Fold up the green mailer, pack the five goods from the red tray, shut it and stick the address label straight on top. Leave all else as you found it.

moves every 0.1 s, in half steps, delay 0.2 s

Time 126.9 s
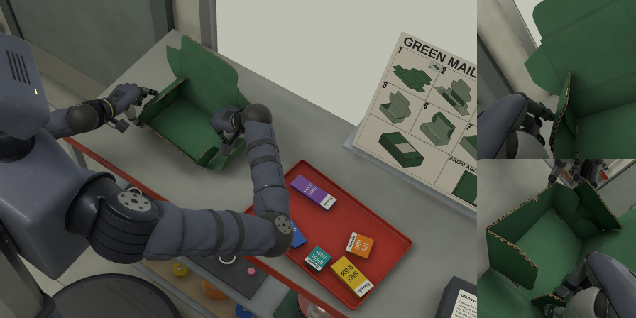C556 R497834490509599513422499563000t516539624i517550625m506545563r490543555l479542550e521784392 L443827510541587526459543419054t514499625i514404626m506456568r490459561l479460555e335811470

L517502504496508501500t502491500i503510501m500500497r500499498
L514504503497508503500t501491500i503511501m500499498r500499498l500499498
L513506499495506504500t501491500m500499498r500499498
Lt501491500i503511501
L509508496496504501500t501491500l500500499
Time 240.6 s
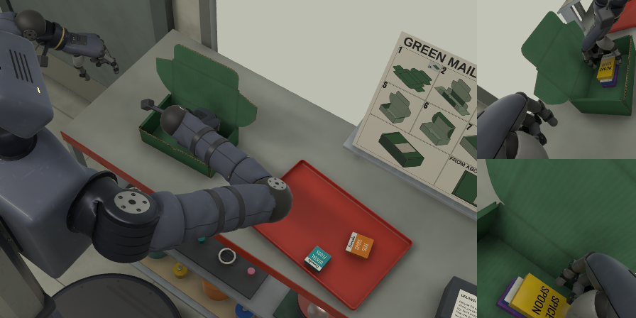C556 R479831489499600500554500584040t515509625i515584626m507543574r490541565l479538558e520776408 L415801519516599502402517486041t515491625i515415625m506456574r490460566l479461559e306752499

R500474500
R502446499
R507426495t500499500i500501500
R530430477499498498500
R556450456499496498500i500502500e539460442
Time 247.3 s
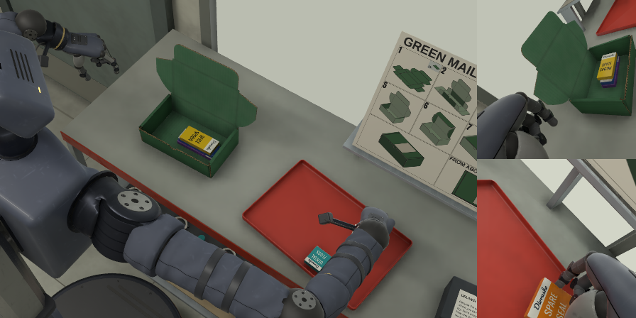C556 R578826413500600500542500591032t515514624i515578626m507544563r490542557l478541551e526746334 L415801519516599502402517486041t515491625i515415625m506456574r490460566l479461559e306752499

R425456555
R415472563501502502500
R413482569501504502500
R411492569
R412498567e522514539
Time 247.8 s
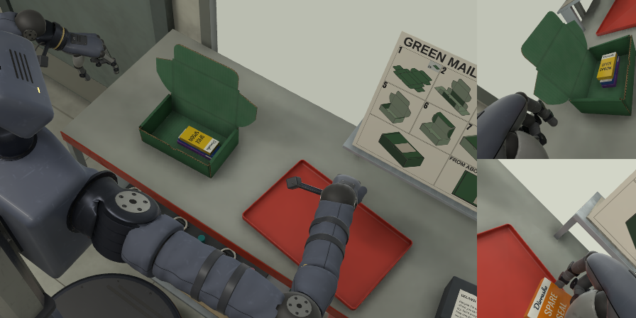C556 R559813427500600500543500590033t515514624i515578626m507545563r490543556l478542551e525742331 L415801519516599502402517486041t515491625i515415625m506456574r490460566l479461559e306752499

R414500566501504502500e523514547
R416498565
R415500563
R416498565500502500500
R413498569500504500500
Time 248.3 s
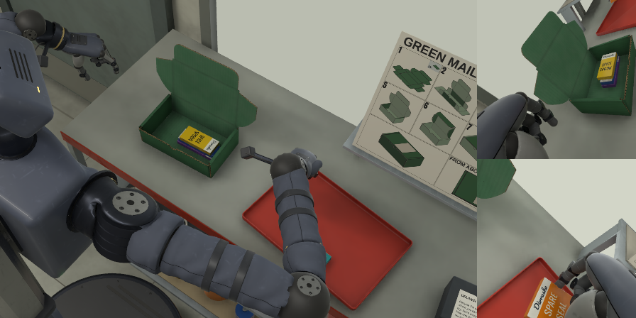C556 R535812445500600500546500589033t515514624i515578626m507545563r490543556l478542551e530747342 L415801519516599503402517486041t515491625i515415625m506456574r490460566l479461559e306752499

R410498572500504500500e519532598
R409500570
R411502568500502500500
R412504567498504501500
R416504570
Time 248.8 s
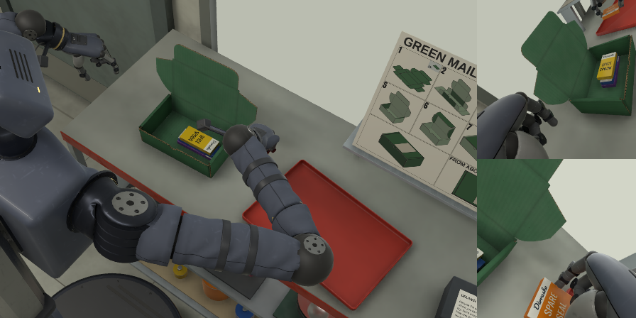C556 R511812463500600500548500588033t515514624i515578626m507545563r490543556l478542551e535756365 L415801519516599502402517486041t515491625i515415625m506456574r490460566l479461559e306752499

R416504570500502500500e481526615
R412504567500502500500e472522614
R412502567502504499500e462524612
R411504568e453524609
R412504567500502500500e446520603
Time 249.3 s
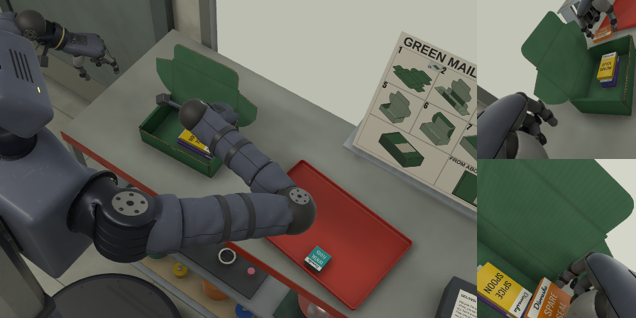C556 R488813480499600499551501586033t515514624i515578626m507545563r490543556l478542551e530764395 L415801519516599502402517486041t515491625i515415625m506456574r490460566l479461559e306752499

R414504564500502500500e439516597
R413504562500504500500e435514590
R420506558e435510580
R449504535
R483500511502500499500
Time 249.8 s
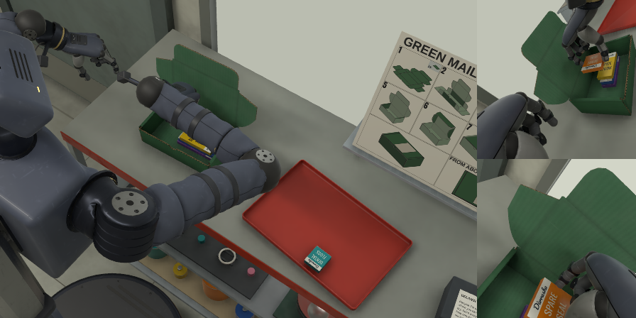C556 R464814498499600499553501585033t515514624i515578626m507545563r490543556l478542551e515769422 L415801519516599503402517486041t515491625i515415625m506456574r490460566l479461559e306752499

hold
hold
hold
hold
R499500503
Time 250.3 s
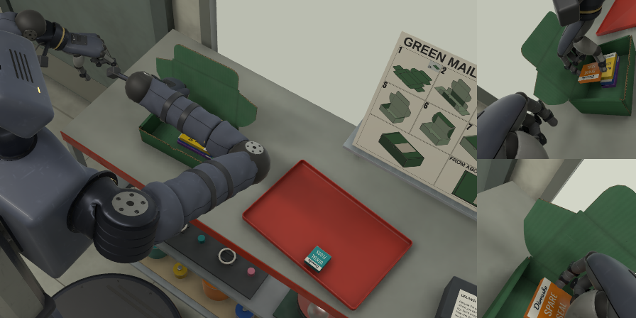C556 R460814500500600500554500584033t515514624i515578626m507545563r490543556l478542551e509770427 L415801519516599502402517486041t515491625i515415625m506456574r490460566l479461559e306752499

hold
R500498500
hold
hold
hold
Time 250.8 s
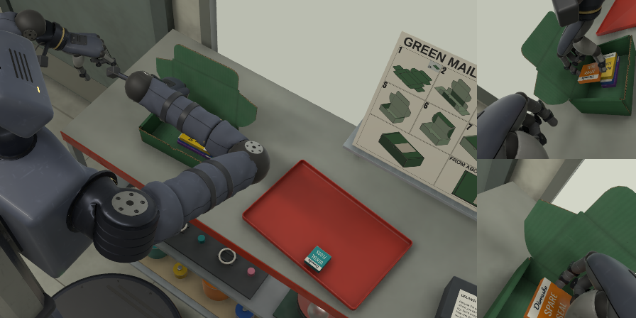C556 R460814501500600500553500585033t515514624i515578626m507545563r490543556l478542551e509770427 L415801519516599502402517486041t515491625i515415625m506456574r490460566l479461559e306752499

R498526501
R494554502
R494566502
R498562505
R499562503e490522495
R497560499
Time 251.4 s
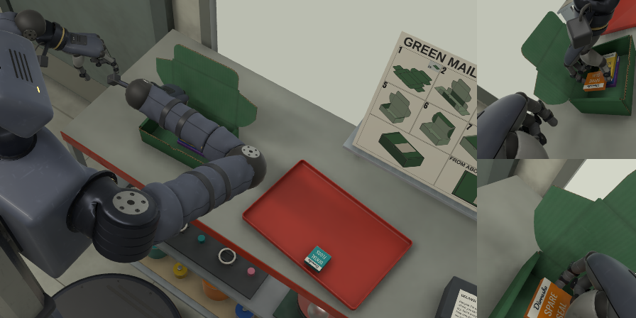C556 R459823501500600500553500585033t515514624i515578626m507545563r490543556l478542551e507775427 L415801519516599502402517486041t515491625i515415625m506456574r490460566l479461559e306752499

R497546499
R497532499
R498518501
R501508502t500512499i502489499
R500502500t500504500i501496500
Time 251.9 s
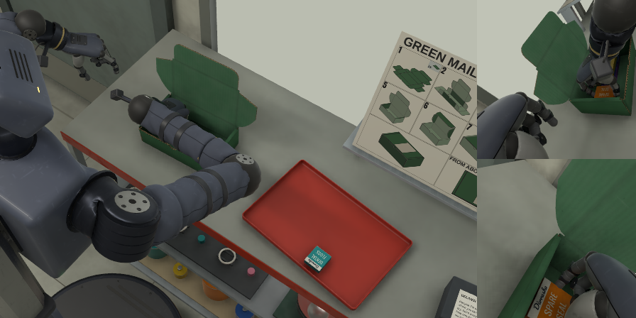C556 R458837502500600500553500585033t515514624i515578626m507545563r490543556l478542551e504780425 L415801519516599502402517486041t515491625i515415625m506456574r490460566l479461559e306752499

Rt500499500i500501500
Rt500498500i499502500
Rt500497500i499503500
R500500500t500496500i500504500
Rt500492500i500509500m500499505r500498504l500498504
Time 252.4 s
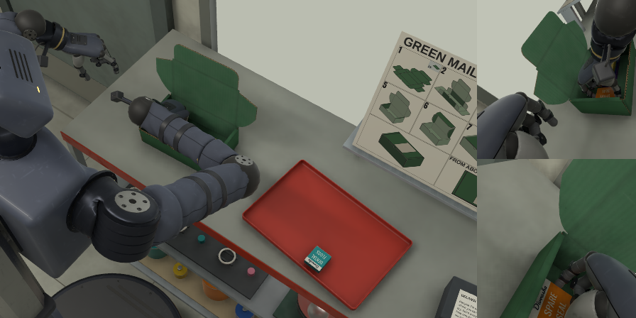C556 R458838502500600500553500585036t514512624i515580626m507545563r490543556l478542551e504781425 L415801519516599502402517486041t515491625i515415625m506456574r490460566l479461559e306752499

Rt501494500i501507500m500498507r500499503l500499503
Rm500499508r500498507l501498506
Rm500500506r500499504
Rm500500505r500500504l500500503
Rr500500502l500500502
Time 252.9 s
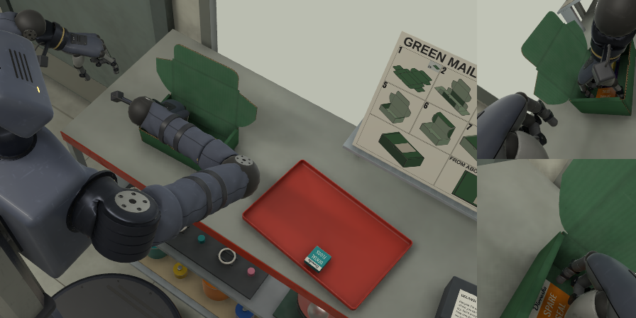C556 R458838502500600500553500585047t515505625i515589626m507543569r490542560l478540554e504781425 L415801519516599502402517486041t515491625i515415625m506456574r490460566l479461559e306752499

Rr500500502l500500502
Rl501499502
Rr500500502
Rr500499501
Rr500499501
hold
R502500499
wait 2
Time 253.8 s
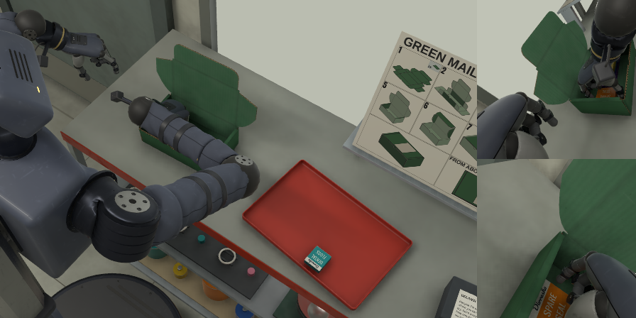C556 R458838502500600500553500585047t515504624i515589626m507543574r490540566l479539560e504781425 L415801519516599502402517486041t515491625i515415625m506456574r490460566l479461559e306752499

hold
R499488498
R499470498
R497442499e509474512
R496420501e511462517
R498414501500496500500e516460513
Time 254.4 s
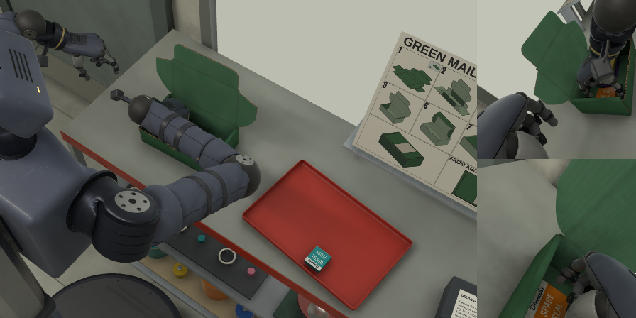C556 R458835502500600500553500585047t515504624i515589626m507543574r490540566l479539560e505780425 L415801519516599502402517486041t515491625i515415625m506456574r490460566l479461559e306752499

R506422493498490501500e522462502
R529446471498480501500e547470466
R555468448500472500500e571472429
R569486430500470500500e577476405
R573494424500472500500e571478392
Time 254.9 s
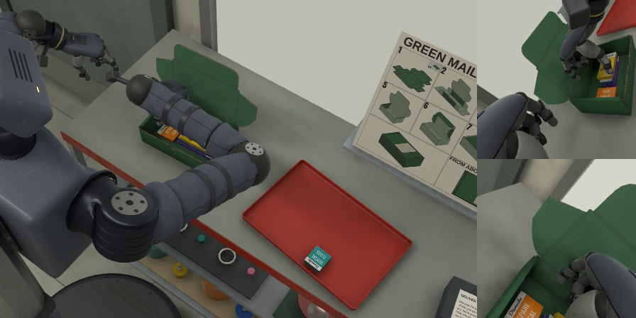C556 R460816499500600500547500588047t515504624i515589626m507543574r490540566l479539560e511770425 L415801519517599502402517485041t515491625i515415625m506456574r490460566l479461559e306752499

R572496422500474500500e563476383
R574496419500476500500t500501500e554470375
R574496419498474501500t500506500i500495500m500500499r500500499l500500499
R575496419498472501500t500503500i500499500m499500500r499500500l500501500
R576494421501470502500t500499500i500501500r500500501l500500501
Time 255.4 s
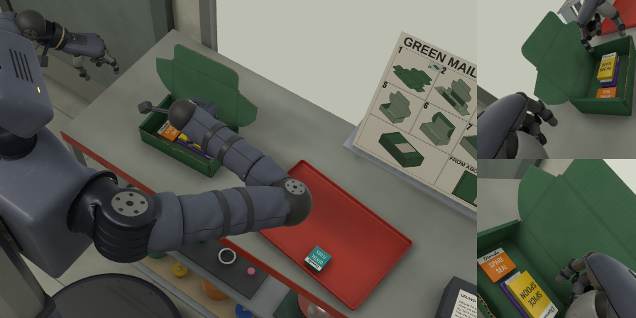C556 R480813480500600500523500597047t515504624i515589626m507543574r490540566l479539560e530763396 L415801519517599502402517486041t515491625i515415625m506456574r490460566l479461559e306752499

R575494419501468502500m500500501r500500501l500500501
R578496420498468501500
R579498422498468501500
R574500421500468500500
R572502420500468500500t500499500
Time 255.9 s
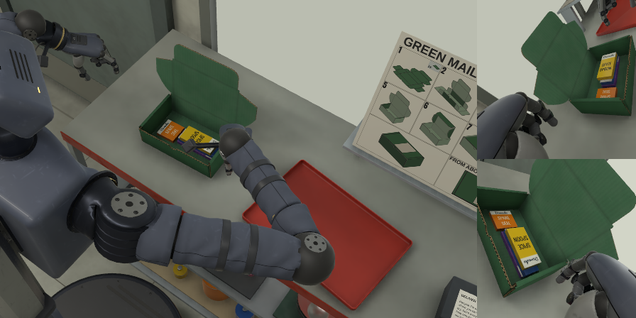C556 R501812458500600500495500600046t515505624i515589626m506543574r490540566l479539560e535752361 L415801519517599502402517486041t515491625i515415625m506456574r490460566l479461559e306752499

R571504423500468500500
R569506425500466500500
R568504426500466500500
R566500427498466501500
R567500424498466501500
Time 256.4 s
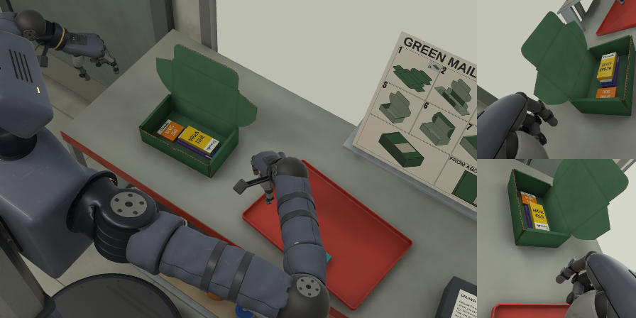C556 R521813438500600500466500594047t515504624i515589626m506543575r490540566l479539560e529745339 L415801519517599502402517486041t515491625i515415625m506456574r490460566l479461559e306752499

R569504423500466500500
R572516422500468500500
R573528424500468500500i500501500
R575536423500468500500
R568534428499472498500
